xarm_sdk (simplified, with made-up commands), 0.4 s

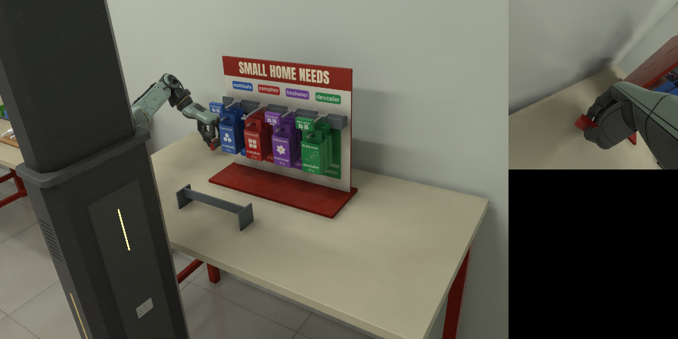R 177 -647 810, -10 -1 -99, -95 -31 10, 9, tips 20 40 148, 31 68 150, 9 68 149, -13 52 68. Base. Camera -966 440 1522, 58 -66 -47, -78 -62 -9
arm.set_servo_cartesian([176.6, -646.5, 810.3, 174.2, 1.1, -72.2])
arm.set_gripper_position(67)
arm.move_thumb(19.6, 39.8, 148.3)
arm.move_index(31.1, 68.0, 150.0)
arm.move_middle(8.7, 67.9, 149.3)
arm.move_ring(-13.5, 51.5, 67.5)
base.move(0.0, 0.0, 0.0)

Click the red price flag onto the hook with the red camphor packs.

arm.set_servo_cartesian([214.1, -607.6, 806.3, 176.0, 0.8, -71.6])
arm.set_gripper_position(0)
arm.move_thumb(21.4, 54.8, 143.1)
arm.move_index(29.6, 60.5, 147.5)
arm.move_middle(8.0, 61.0, 146.3)
arm.move_ring(-13.4, 50.7, 68.1)
base.move(0.1, 0.0, 0.0)
